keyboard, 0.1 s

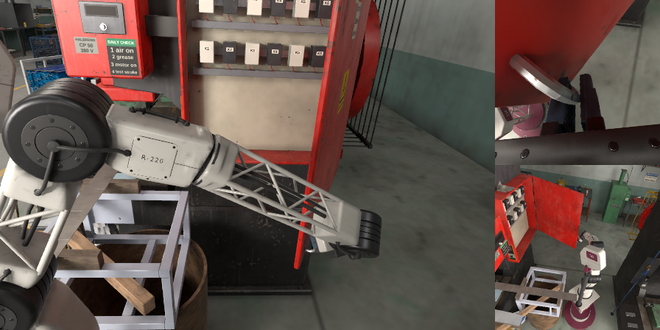R 230 580 703, -28 69 67, 93 0 38, 10. Camera 1714, 2 44 90, 100 -5 0

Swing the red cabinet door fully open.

> d23 s8 x10
